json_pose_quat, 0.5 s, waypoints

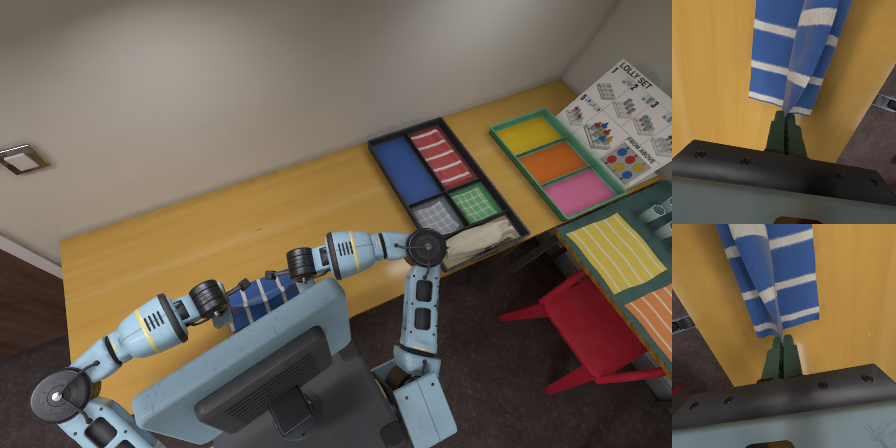R 473 -124 914, 14 0 -99, 99 -1 14, 3. L 475 109 914, 13 0 -99, -99 1 -13, 3. Base. Camera 134 -46 1943, 41 -22 -89, -40 -91 4
{"right": {"position": [0.473, -0.124, 0.914], "rotation": [0.048, 0.708, 0.703, 0.050], "gripper": 0.003}, "left": {"position": [0.475, 0.109, 0.914], "rotation": [0.047, -0.704, 0.707, -0.047], "gripper": 0.003}, "base": [0.000, 0.000, 0.000]}

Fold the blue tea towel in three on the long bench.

{"right": {"position": [0.492, -0.123, 0.902], "rotation": [-0.015, 0.710, 0.704, -0.015], "gripper": 0.000}, "left": {"position": [0.491, 0.110, 0.904], "rotation": [-0.014, -0.705, 0.709, 0.016], "gripper": 0.000}}
